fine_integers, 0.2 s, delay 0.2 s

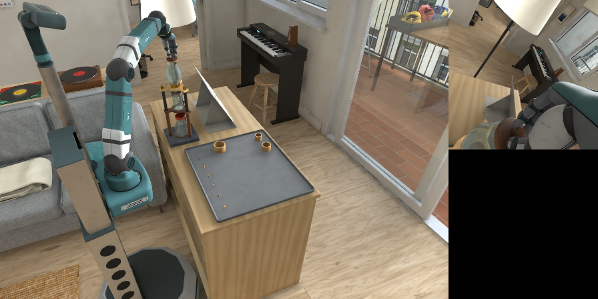R 493 430 508, 2 1 -100, 72 69 2, 10, tips 16 34 123, 21 59 125, 4 58 125. Base. Camera -37 -1041 1094, 38 69 -62, 86 -51 -4
49286,43035,50818,12269,28777,269,1025,1556,3351,12349,2144,5916,12525,429,5836,12477,0,0,0

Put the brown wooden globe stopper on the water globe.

48753,43762,50239,12143,28830,266,0,1686,4382,12014,2022,5260,12356,455,5486,12328,18,1,0
